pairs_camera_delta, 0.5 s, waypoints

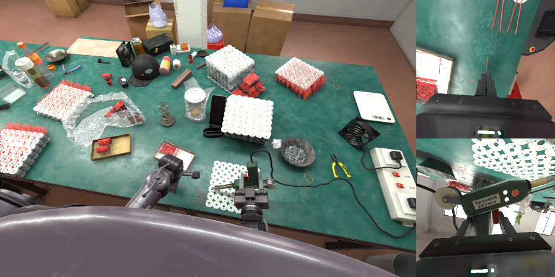R 163 142 707, 15 -70 70, -95 10 30, 54. L -143 197 798, -10 51 86, -16 84 -52, 0. Base. Head 12 58. Camera 1568, 0 -53 -85

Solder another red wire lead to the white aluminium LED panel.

R: position x=+1 y=+0 z=+0 rotation rx=+0.1 ry=+0.0 rz=-0.1 grip=-10 | L: position x=+100 y=+7 z=-1 rotation rx=+0.5 ry=-3.9 rz=-0.3 grip=-1 | base forward=+0 left=+0 turn_left=+0.0 | head pan=-0.1 tilt=+0.0
